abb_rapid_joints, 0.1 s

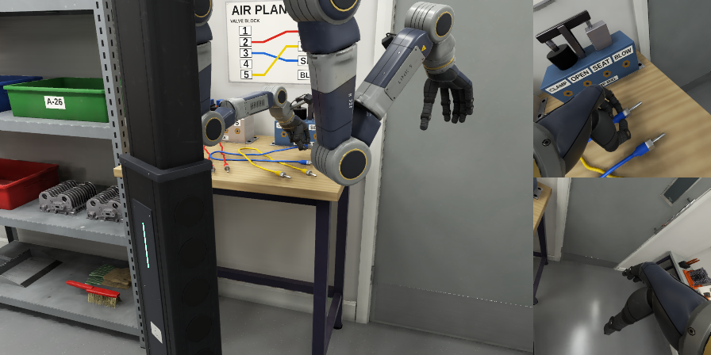R joints 9 16 10 126 9 -106 -14, 417 -267 1071, 0 0 -100, 100 0 0, 96, tips 15 -12 123, 21 106 124, 4 106 125, -13 107 122, -28 104 102. L joints 8 9 1 85 4 -55 23, 536 239 873, 11 -28 -95, -89 -45 3, 4, tips 17 -33 106, 19 -59 107, 6 -45 64, -10 -42 57, -22 -42 51. Torso joints 707. Base. Camera -486 -710 1276, 62 70 -34, 75 -67 -1
T_ROB_R: MoveAbsJ [8.9,15.5,9.9,125.7,9.1,-105.5,-14.1], vmax, fine, tool0;
T_ROB_R: g_MoveTo 96.0;
T_ROB_R: Set_thumb [15.0,-12.0,123.1];
T_ROB_R: Set_index [21.1,105.6,124.2];
T_ROB_R: Set_middle [4.0,106.2,125.3];
T_ROB_R: Set_ring [-12.5,106.7,121.6];
T_ROB_R: Set_little [-28.1,104.4,102.2];
T_ROB_L: MoveAbsJ [8.0,9.1,0.9,84.9,3.7,-55.0,22.7], vmax, fine, tool0;
T_ROB_L: g_MoveTo 4.2;
T_ROB_L: Set_thumb [17.5,-32.7,106.1];
T_ROB_L: Set_index [18.6,-58.8,107.2];
T_ROB_L: Set_middle [6.4,-45.1,63.6];
T_ROB_L: Set_ring [-10.0,-42.1,56.9];
T_ROB_L: Set_little [-21.6,-41.7,51.1];
Set_torso [707.1];
Set_base [0.0,0.0,0.0];

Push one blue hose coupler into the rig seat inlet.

T_ROB_L: MoveAbsJ [4.8,10.0,0.5,86.6,-5.6,-59.3,38.2], vmax, fine, tool0;
T_ROB_L: g_MoveTo 0.0;
T_ROB_L: Set_thumb [19.5,-47.7,99.1];
T_ROB_L: Set_index [20.6,-44.8,100.2];
T_ROB_L: Set_middle [6.3,-44.9,63.1];
T_ROB_L: Set_ring [-10.7,-42.7,56.5];
T_ROB_L: Set_little [-21.3,-41.9,50.8];
Set_base [-0.1,-0.1,0.0];
